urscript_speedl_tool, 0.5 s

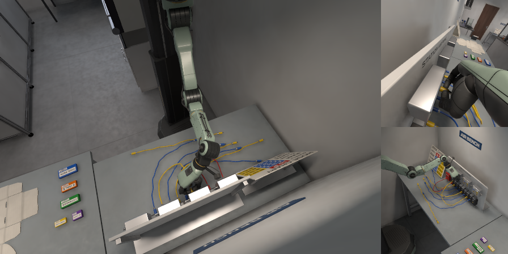R -6 920 153, 14 94 -30, -94 3 -34, 0, tips 21 45 128, 24 69 132, 8 54 75, -13 51 67. Base. Camera 1968, -1 87 48, 100 1 0

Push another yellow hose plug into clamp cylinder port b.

speedl(in_tool([-0.001, 0.000, 0.000, 0.00, 0.00, 0.00]), a=5)
rq_move(255)
set_thumb([-0.009, -0.045, 0.026])
set_index([-0.010, 0.043, 0.030])
set_middle([0.000, 0.000, 0.000])
set_ring([0.000, 0.000, 0.000])
set_base([0.000, 0.000, 0.000])
